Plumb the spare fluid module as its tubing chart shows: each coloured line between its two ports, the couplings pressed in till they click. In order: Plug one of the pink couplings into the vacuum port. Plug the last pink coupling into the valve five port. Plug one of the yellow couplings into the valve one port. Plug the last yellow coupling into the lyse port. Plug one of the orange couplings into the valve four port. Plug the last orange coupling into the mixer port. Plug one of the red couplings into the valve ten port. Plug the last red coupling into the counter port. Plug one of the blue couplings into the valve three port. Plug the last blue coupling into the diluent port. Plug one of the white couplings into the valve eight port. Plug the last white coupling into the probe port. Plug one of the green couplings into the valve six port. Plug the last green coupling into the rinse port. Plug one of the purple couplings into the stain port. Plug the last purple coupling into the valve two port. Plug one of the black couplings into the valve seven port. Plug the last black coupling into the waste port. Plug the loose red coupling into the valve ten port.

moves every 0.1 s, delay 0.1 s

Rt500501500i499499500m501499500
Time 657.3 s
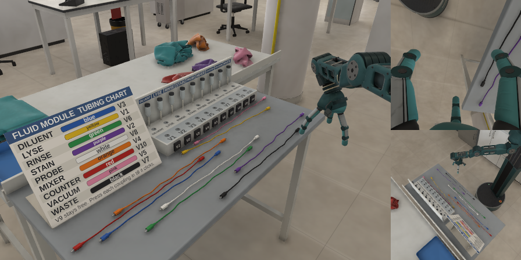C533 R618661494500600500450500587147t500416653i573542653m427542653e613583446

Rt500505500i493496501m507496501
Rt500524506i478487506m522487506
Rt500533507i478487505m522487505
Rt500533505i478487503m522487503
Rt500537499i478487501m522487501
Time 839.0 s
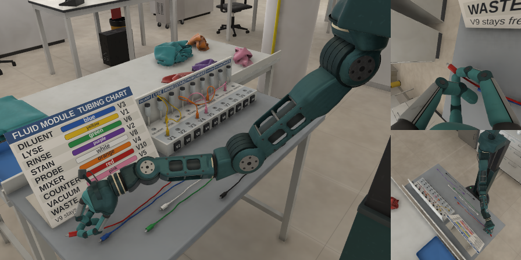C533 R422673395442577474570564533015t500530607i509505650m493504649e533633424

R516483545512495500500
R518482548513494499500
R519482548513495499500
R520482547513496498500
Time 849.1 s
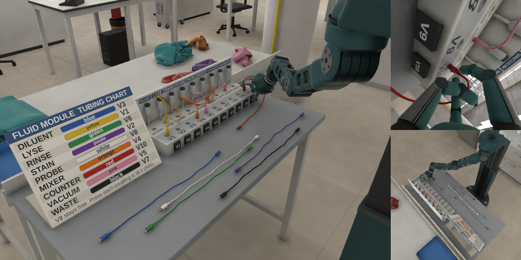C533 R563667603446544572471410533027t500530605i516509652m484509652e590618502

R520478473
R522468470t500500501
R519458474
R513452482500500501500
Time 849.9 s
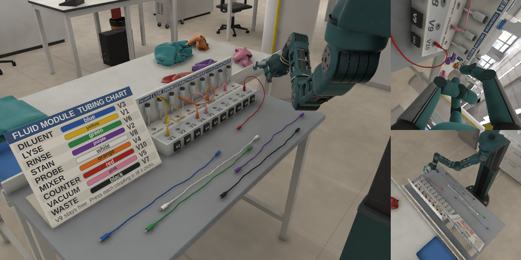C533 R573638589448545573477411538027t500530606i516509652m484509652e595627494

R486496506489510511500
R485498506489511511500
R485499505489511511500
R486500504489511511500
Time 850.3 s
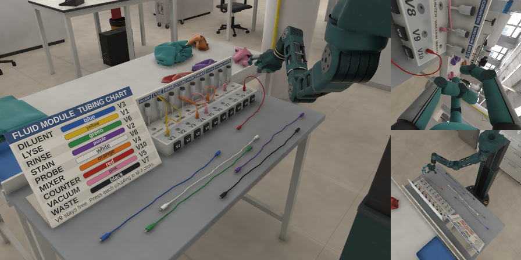C533 R567636592452548573498416554027t500530606i516509652m484509652e593622499

R487500503488511511500
R487500502488511510500
R487500501488511510500
R487500500488511510500
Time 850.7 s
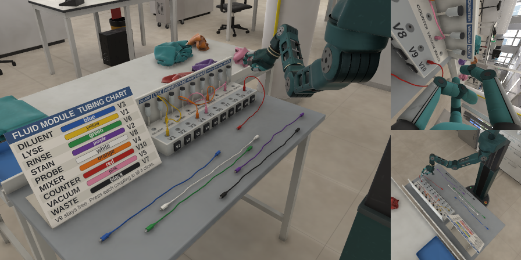C533 R561636593456554572520428566027t500530606i516509652m484509652e591618502

R488500498488510510500
R489499497487510510500
R490500495487510510500
R490501494487510509500
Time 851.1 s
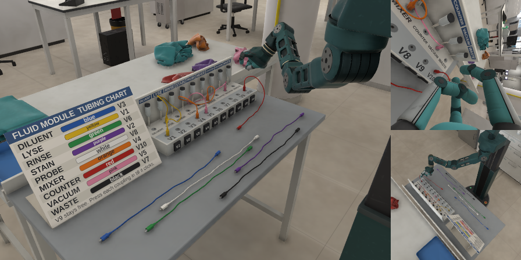C533 R556637592459561568540445573027t500530606i516509652m484509652e589615504

R491500493486510509500
R491499492486510509500
R492500491486509509500
R494501491487508508500
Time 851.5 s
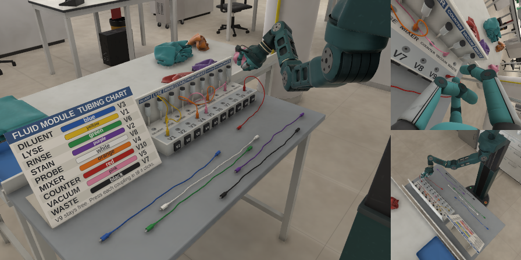C533 R552637589460568561557467575027t500530606i516509652m484509652e588614504

R497501494492505505500
R499500497497502502500
hold
hold
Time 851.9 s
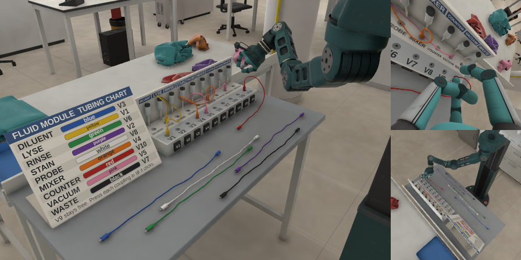C533 R551637586459572556564478574027t500530606i516509652m484509652e588614504

R498500495494504503500
R496501489488507506500
R496501486485509508500
R497500485484509508500
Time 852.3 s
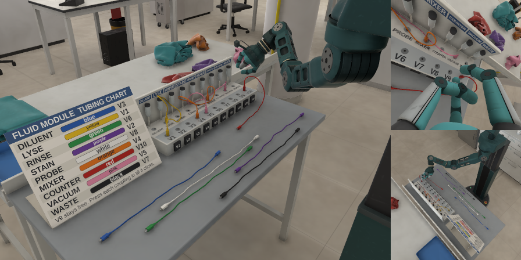C533 R550638583459576551570490571027t500530606i516509652m484509652e588614504

R498500484484508508500
R499500482484508508500
R500500481484508507500
R501500480484507507500
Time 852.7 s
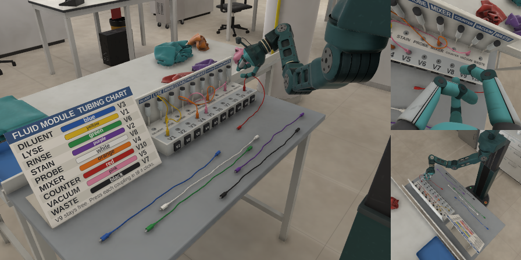C533 R549638576455581538578514561027t500530606i516509652m484509652e589616503

R502500479484506507500
R503501478483506507500
R504501477483506507500
R506502477483506507500
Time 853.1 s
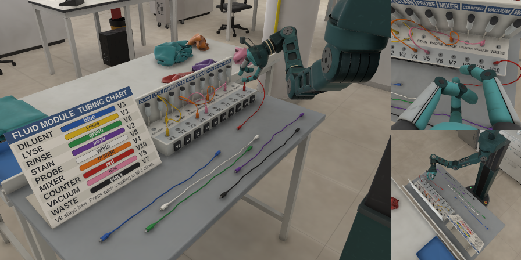C533 R550638566450584523581535547027t500530606i516509652m484509652e592620501

R507503476483506507500
R506504475483505506500
R507506474482505506500
R507508475482505506500
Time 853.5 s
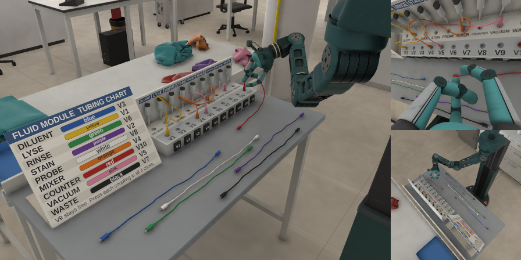C533 R553639555443582506580553529027t500530606i516509652m484509652e595625496

R506511478485505506500
R505518481488504505500
R503533487491502503500
R502547493495501501500
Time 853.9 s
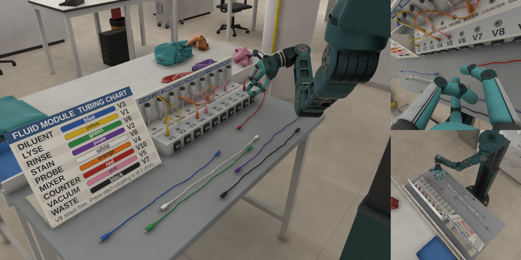C533 R555645546437578494577563512027t500530606i516509652m484509652e597631490

R501554497
R500553499500500500500
R498546498
R497537496
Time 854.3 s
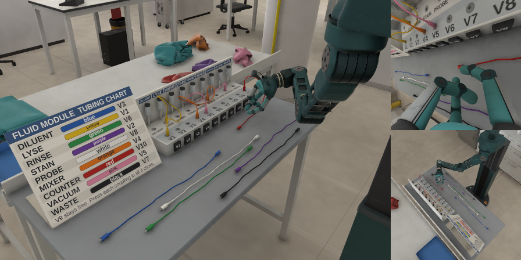C533 R555667545436577491576564510027t500530606i516509652m484509652e597635486

R497527495
R497517496
R498508498
hold
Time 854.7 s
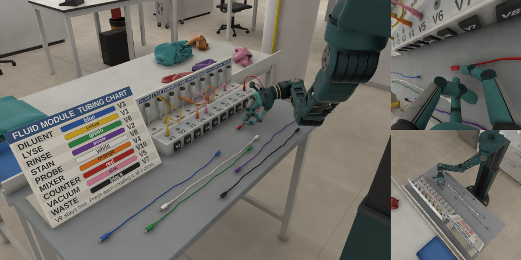C533 R554677543436577492576564510027t500530606i516509652m484509652e597637484

hold
hold
Ri504503500m496503500
hold
hold
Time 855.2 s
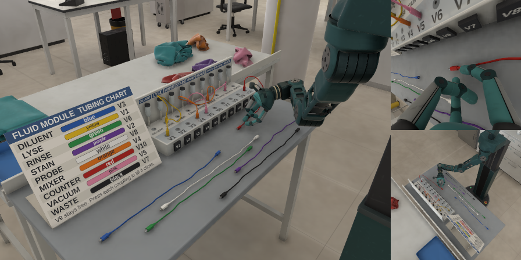C533 R554678543437577492576564510028t500530606i516509652m483510652e596637484

hold
hold
hold
hold
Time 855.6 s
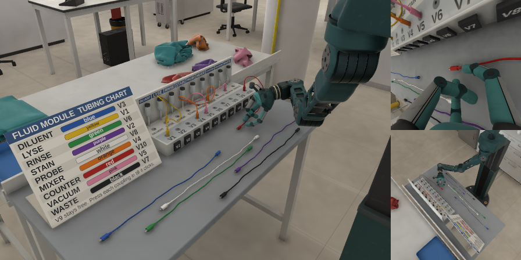C533 R554678543437577492576564510034t500530606i520512652m480512652e596637484

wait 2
R496504500
R491507500
R489509499
R489509499500500501500
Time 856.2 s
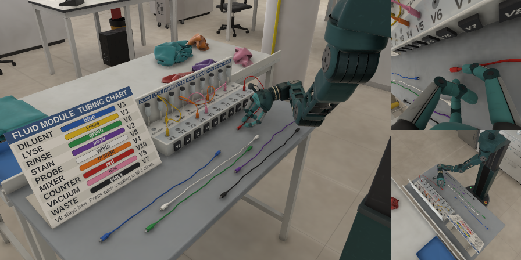C533 R552679543437577492576564510034t500530606i520512652m480512652e596637484

R493509498
R496509498
R499510499
R500510499i501501501m499501501
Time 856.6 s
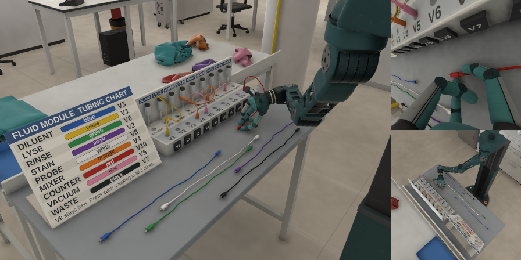C533 R549683542436576492576565510033t500530606i519511652m480511652e594637484

Ri504502502m497502503
Ri507504504m494503505
Ri509505505m493504505
Ri511506505m490506505
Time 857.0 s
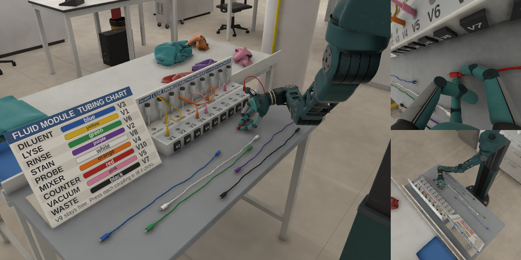C533 R549683542435576492575565511029t500530606i517510651m483510651e595636485

Ri509505505m490506505
Ri486492495m515492495
Ri481489489m518489489
Ri483490489m517490489
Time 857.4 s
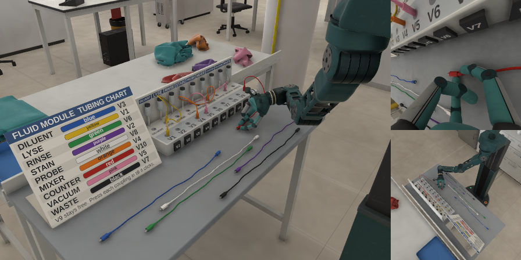C533 R549684542436576492575565511022t500530606i513507651m488507651e595636485

Ri494497496m506497496
R499503499m505497497
Ri496498498m504497498
Rm504497498
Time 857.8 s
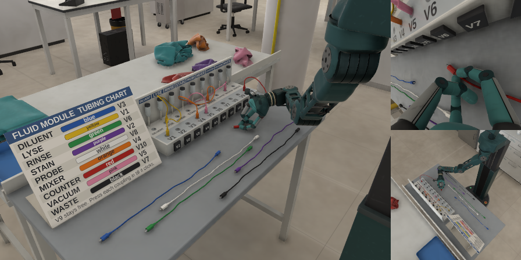C533 R549684542436576492576565510016t500530606i509505648m492505648e595636485

hold
hold
hold
R500492500
R500481500
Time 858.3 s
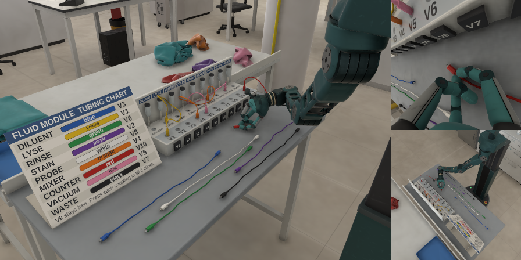C533 R549684542436576492576565510017t500530606i509505648m491505648e595636485

R501473502i493496496m507496496
R501473502i490494493m510494494
R501483501i488493492m511493493
Ri487492491m512493492
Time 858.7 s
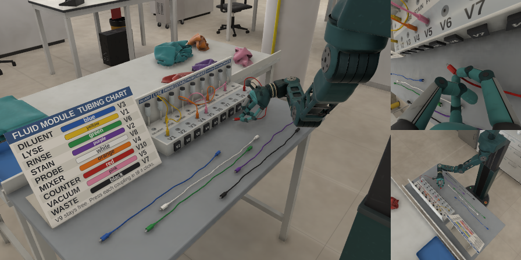C533 R549674543436577492576564510016t500530606i509505648m492505648e595637484

R500500500t500500499i486492490m513493491
R500500500m514492491
R500497500
R500486500
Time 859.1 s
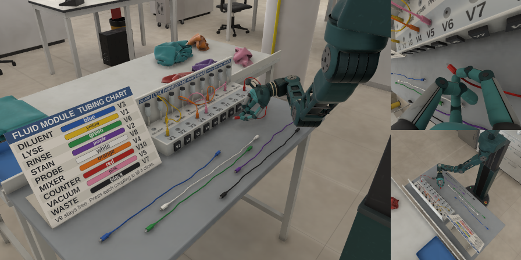C533 R549673543436576492576565510015t500530605i508505647m493504648e595637484

R500473500
R500458500
R500449500
R498446503502499499500
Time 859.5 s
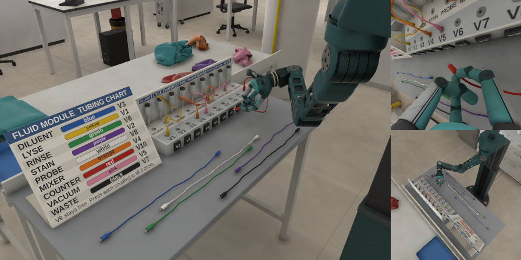C533 R549660543436576492576564510015t500530605i508505647m493504648e595637484

R495450507504497498500
R489462514509494497500
R485476520513492496500
R482486523516492495500
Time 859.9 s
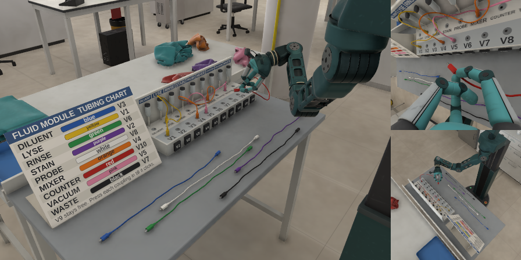C533 R546642547439579496577560521015t500530605i508505647m493504648e593631491

R482491523517492494500
R483494523517491494500
R484495522516491494500
R484497522517491494500
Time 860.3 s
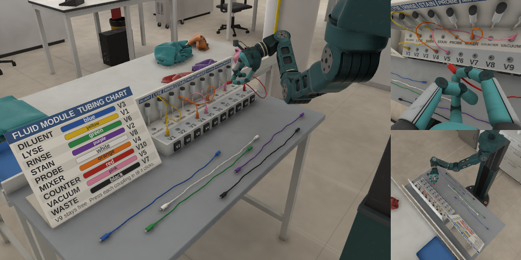C533 R539638558446584508578546543015t500530605i508505647m493504648e588623498

R485498522517491494500
R485499521516491494500
R486499519516491494500
R488499518516491493500
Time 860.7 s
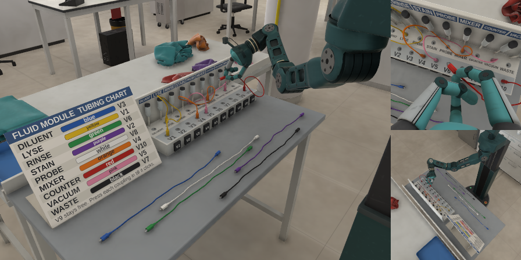C533 R533637567451585521574527562014t500530605i508505647m493504648e582615503

R489499517516491493500
R490499516516490493500
R491500515516489493500
R493499514515489493500
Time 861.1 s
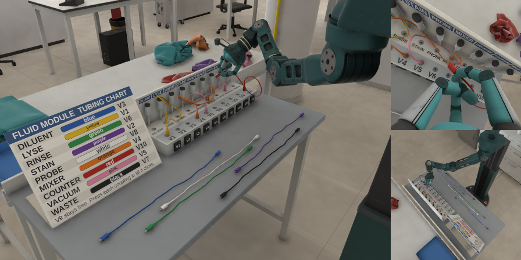C533 R529637575456583534565503576014t500530605i508505647m493504648e577609506

R494499512515490493500
R495499511515489493500
R496499510514489493500
R497499510514489493500
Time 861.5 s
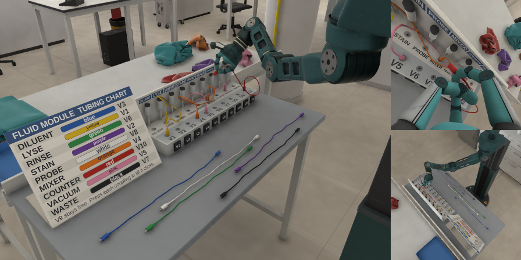C533 R526637580458579545551480584014t500530605i508505647m493504648e574606507

R497498509514489493500
R498499508514488492500
R499499507514488492500
R500499506514489492500
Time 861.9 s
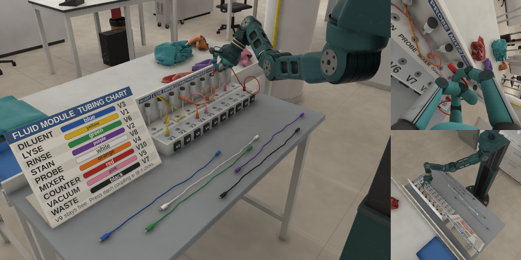C533 R525636584458573553533458585014t500530605i508505647m493504648e571604507

R501499506513489491500
R501499505513488491500
R502499504513488492500
R503501502513488492500
